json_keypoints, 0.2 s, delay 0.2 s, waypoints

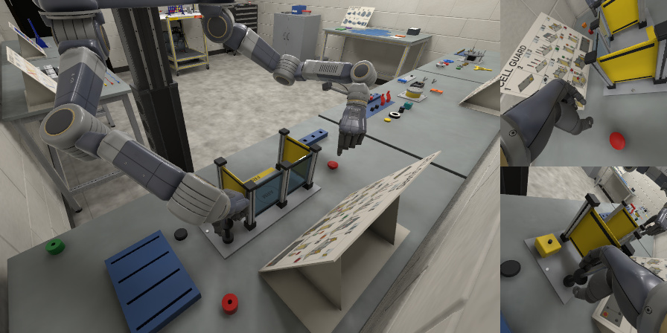R 551 -115 85, 0 0 -100, -46 89 0, 42, tips 15 18 125, 24 75 125, 6 76 126, -10 40 66, -21 39 60. L 575 333 134, 0 0 -100, -50 86 0, 17, tips 15 -25 124, 15 -69 125, 6 -44 74, -10 -40 66, -21 -39 60. Base. Camera 875 -306 568, -60 50 -63, 64 77 0
{"right": {"points": [551.1, -114.6, 205.2, 564.8, -142.2, 85.1, 536.2, -86.8, 85.3], "thumb": [14.8, 18.1, 124.6], "index": [23.9, 75.2, 125.3], "middle": [5.9, 75.7, 125.7], "ring": [-10.2, 40.2, 65.9], "little": [-21.2, 38.8, 59.6]}, "left": {"points": [575.6, 333.3, 253.9, 566.1, 349.1, 133.9, 584.6, 317.3, 133.9], "thumb": [15.0, -24.6, 124.3], "index": [15.4, -69.2, 125.4], "middle": [6.4, -43.6, 74.1], "ring": [-9.9, -40.1, 66.1], "little": [-21.1, -38.7, 59.7]}, "base": [0.0, 0.0, 0.000]}

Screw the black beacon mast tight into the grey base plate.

{"right": {"points": [551.2, -114.1, 205.0, 563.3, -136.3, 84.9, 538.4, -91.1, 85.1], "thumb": [14.8, 24.1, 124.6], "index": [23.9, 70.2, 125.3], "middle": [5.8, 69.7, 125.7], "ring": [-10.3, 40.9, 65.6], "little": [-21.6, 38.6, 59.7]}, "left": {"points": [575.6, 333.6, 254.2, 566.1, 348.9, 134.1, 584.2, 317.6, 134.2], "thumb": [15.8, -24.5, 124.3], "index": [16.0, -69.0, 125.3], "middle": [6.3, -43.7, 74.3], "ring": [-9.9, -40.1, 66.0], "little": [-20.9, -38.6, 59.8]}, "base": [0.4, 0.0, 0.000]}
